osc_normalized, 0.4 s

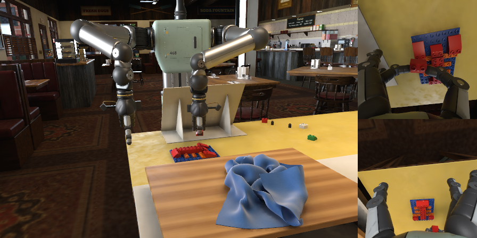R 549 -289 123, 0 0 -100, -100 -8 0, 126, tips 0 -76 145, 23 102 129, 0 73 147, -23 102 129. L 457 14 75, 0 0 -100, 99 -17 0, 26, tips 0 24 128, 23 -79 144, 0 -20 130, -23 -79 145. Base. Camera 1564 -204 450, -96 11 -26, 12 99 -3

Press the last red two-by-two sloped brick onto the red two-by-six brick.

[0.000, -0.002, -0.001, 0.000, 0.000, 0.000, -1.00, 0.000, 0.000, 0.000, 0.000, 0.000, 0.000, 0.000, 0.000, 0.000, 0.000, 0.000, 0.000, 0.225, -0.338, -0.029, -0.004, 0.000, 0.246, 0.83, 0.000, 0.000, 0.000, 0.000, 0.000, 0.000, 0.000, 0.000, 0.000, 0.000, 0.000, 0.000, 0.000, 0.000, 0.000]
